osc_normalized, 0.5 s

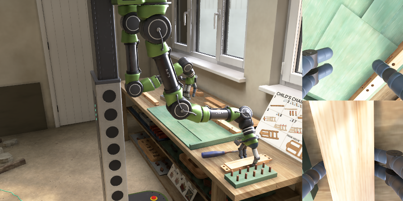R 526 -319 6, 0 0 -100, -8 100 0, 53, tips 0 -39 145, 12 31 146, -12 31 146. L 458 244 186, 0 1 -100, 83 56 0, 51, tips 0 34 145, 12 -34 147, -12 -33 146. Base. Camera -276 -1404 774, 26 91 -32, 96 -28 -3

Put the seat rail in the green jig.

[-0.013, 0.009, 0.205, 0.000, 0.000, 0.000, 0.39, 0.000, 0.000, 0.000, 0.000, 0.000, 0.000, 0.000, 0.000, 0.000, 0.000, 0.000, 0.000, 0.000, 0.000, 0.000, 0.19, 0.000, 0.000, 0.000, 0.000, 0.000, 0.000, 0.000, 0.000, 0.000, 0.000, 0.000, 0.000]
